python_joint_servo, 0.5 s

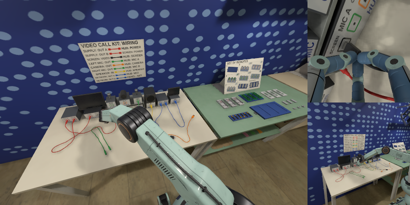R joints -35 63 58 119 -35 86, 675 361 44, 65 -9 -76, -76 5 -65, 1, tips 0 -11 145, 7 2 142, -6 2 142. Torso joints 277. Base. Head -14 44. Camera 52 190 731, 70 -17 -69, -24 -97 0
arm.servo_j([-0.613, 1.104, 1.018, 2.069, -0.603, 1.496])
arm.gripper.move(0.001)
arm.move_thumb(0.000, -0.011, 0.145)
arm.move_index(0.007, 0.002, 0.142)
arm.move_middle(-0.006, 0.002, 0.142)
torso.move(0.277)
base.move(0.000, 0.000, 0.000)
head.move(-0.244, 0.767)

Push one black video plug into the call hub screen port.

arm.servo_j([-0.643, 1.115, 1.170, 1.438, -0.652, 2.141])
arm.gripper.move(0.000)
arm.move_thumb(0.000, -0.015, 0.148)
arm.move_index(-0.003, 0.000, 0.137)
arm.move_middle(0.003, -0.001, 0.137)
